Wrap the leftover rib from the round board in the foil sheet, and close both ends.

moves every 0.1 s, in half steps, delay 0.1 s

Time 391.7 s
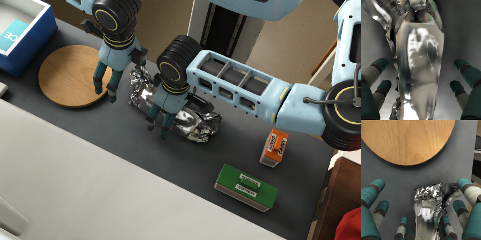C564 R488689366501600500554500584100t519442631i519558631m481558631r481442631e426626409 L517705350499600499447499415092t518554631i519446631m481446631r481554631e582630315

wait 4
R504498502
hold
hold
hold
Lt500495500i500506500m500505500r500494500
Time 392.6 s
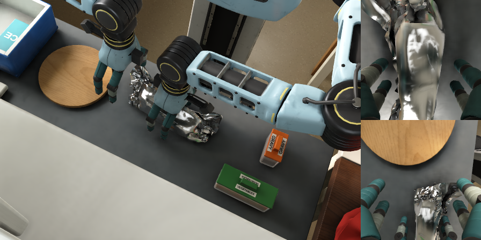C564 R488689366501600500554500584100t519442631i519558631m481558631r481442631e426627409 L517705350499600499447498415092t518554631i519446631m481446631r481554631e582630315

Lt500489500i500512500m500511500r500488500
Lt500489500i500512500m500511500r500488500
Lt500489500i500512500m500511500r500488500
Lt500489500i500512500m500511500r500488500
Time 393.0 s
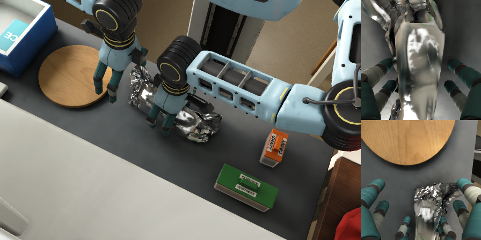C564 R488689366501600500554500584100t519442631i519558631m481558631r481442631e426627409 L517705350499600499447498415070t518544631i519457631m481456631r481543631e582630315

Lt500489500i500512500m500511500r500488500
Lt500494500i500505500m500511500r500495500
Lt500495500i500505500m500505500r500495500
Lt500496500m500505500
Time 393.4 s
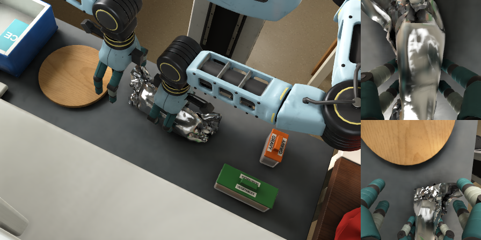C564 R488689366501600500554500584100t519442631i519558631m481558631r481442631e426627409 L517705350499600499447498415049t518533631i519468631m481468632r481532631e582630315

Lt500496499i500506499m500505499r500494499
Lt500493499i500511498m500511498r500489498
Lt500492499i500512498m500512498r500488498
Lt500493499i500510498r500489498
Li500509498m500511498r500490498
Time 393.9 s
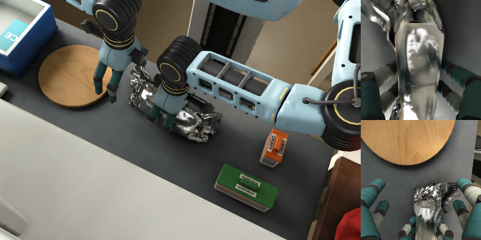C564 R488689366501600500554500584100t519442631i519558631m481558631r481442631e426627409 L517705350499600499447498415042t518530631i519471631m481469631r481529631e582630315

Li500508498m500509498r500491498
R502506500 Lt500495499i500507499r500492499
R502514500 Li500506499m500508499r500493499
R502524500 Lm500507499
R502528500
R500532500
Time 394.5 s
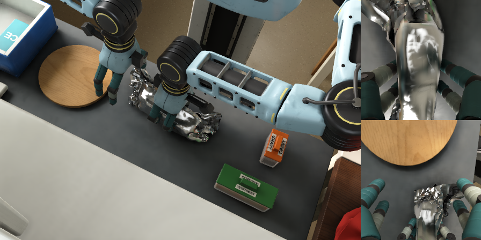C564 R488692366501600500554500584100t519442631i519558631m481558631r481442631e427628409 L517705350499600499447498415042t518530631i519471631m481469631r481529631e582630315

R500534500
R502534500 Lt500496499
R504534500 Lr500494499
R504532498
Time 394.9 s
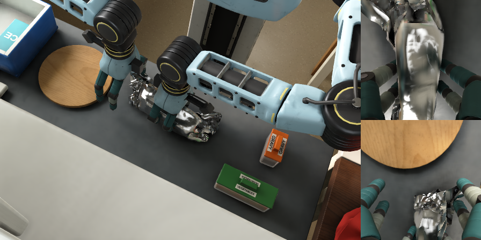C564 R488697366501600500554499584100t519442631i519558631m481558631r481442631e427630409 L517705350499600499447498415042t518530631i519471631m481469631r481529631e582630315

R506530497 Lt500495499i500507498m500509498r500492498
R506528495 Lt500494499i500508498m500510498r500491498
R505524493 Li500509498
R504516496 Lt500493499i500510498m500511498r500489498
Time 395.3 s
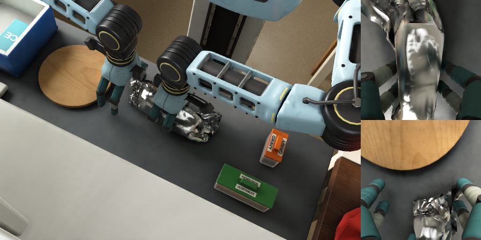C564 R489702365501600500554500584100t519442631i519558631m481558631r481442631e428632408 L517705350499600499447498415042t518530631i519471631m481469631r481529631e582630315

hold
R502502500
hold
Lr500490498
hold
Li500509498
Lm500510498
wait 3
Lt500494499
hold
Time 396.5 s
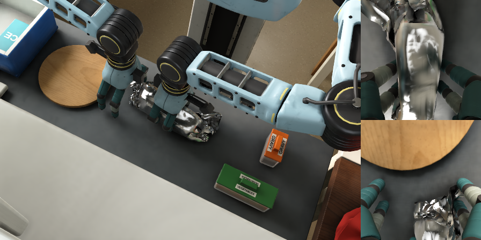C564 R489704364501600500554500584100t519442631i519558631m481558631r481442631e428633407 L517705350499600499447498415042t518530631i519471631m481469631r481529631e582630315

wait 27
R506498503t500506500i500494500m500494500r500504500
R511498505
R515498506t500505500r500504500
R515498506t500505500i500494500m500495500r500504500
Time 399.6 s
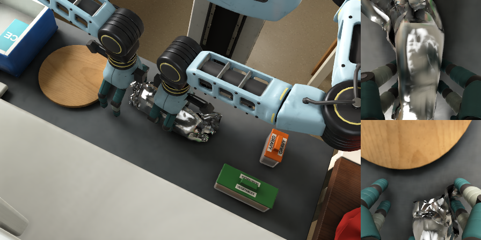C564 R490704365501600500554500584090t519447631i519553631m481553631r481445631e428634407 L517705350499600499447499415042t518530631i519471631m481469631r481529631e582630315

R515498506t500506500i500494500m500494500r500504500e503496488
R515498506t500506500i500494500m500494500r500504500 Le496494500
Rt500506500i500494500m500494500r500504500
R508498503t500506500i500494500m500494500r500504500 L500498502
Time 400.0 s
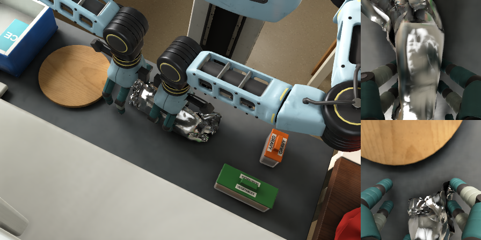C564 R492704366500600500554500584076t519455631i519547631m481547631r481450631e429633405 L517705350499600499447499415042t518530631i519471631m481469631r481529631e582630315

Rt500505500i500494500m500494500r500504500
Rt500505500i500494500m500494500r500505500
Rt500505500i500494500m500494500
Rt500505500i500495500m500495500r500505500
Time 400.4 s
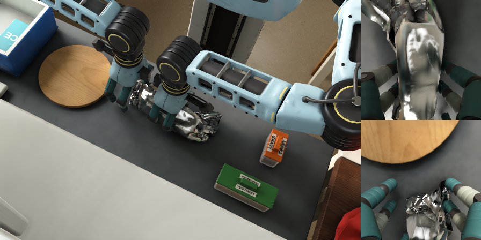C564 R492704366501600500554500584062t519461631i519540631m481541631r481455631e429633404 L517705350499600499447499415042t518530631i519471631m481469631r481529631e582629315

Rt500505500i500495500m500495500r500505500
Rt500505500i500495500m500495500r500505500
Rt500505500i500495500m500495500r500505500
Rt500505500i500495500m500495500r500505500
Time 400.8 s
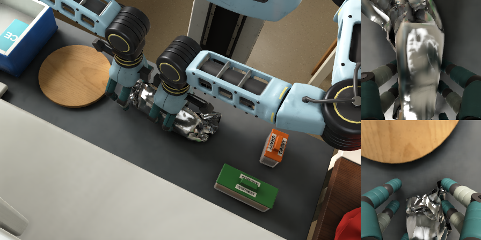C564 R492704366501600500554500584052t519467631i519535631m481536631r481460631e429633404 L517705350499600499447499415042t518530631i519471631m481469631r481529631e582629315

Rt500505500i500495500m500495500r500505500
Rt500505500i500495500m500495500r500505500
Rt500505500i500495500m500495500r500505500
Rt500505500i500495500m500501500r500505500
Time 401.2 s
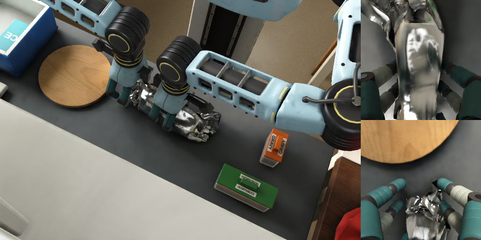C564 R492704366501600500554500584039t519473631i519529631m481532631r481466631e429633404 L517705350499600499447499415042t518530631i519471631m481469631r481529631e582629315

Rt500505500i500495500m500501500r500505500
Rt500505500i500495500r500505500
Rt500505500i500495500m500501500r500505500
Rt500505500i500495500r500506500
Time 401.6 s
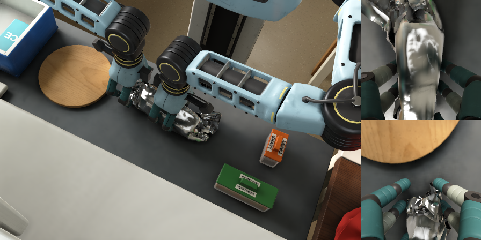C564 R492704366501600500554500584029t519479631i519524631m481532631r481470631e429633404 L517705350499600499447499415042t518530631i519471631m481469631r481529631e582629315

Rt500505500i500495500r500506500
Rt500505500i500495500r500506500
Rt500505500i500495500r500506500
Rt500505500i500495500r500506500
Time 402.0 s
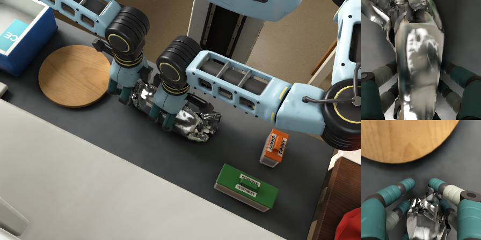C564 R492704366501600500554500584016t519486631i519518631m481533631r481477632e429633404 L517705350499600499447499415042t518530631i519471631m481469631r481529631e582629315

Rt500505500i500495500r500506500
Rt500505500i500495500r500506499
Rt500505500i500495500r500506499
Rt500505500i500495500r500506499
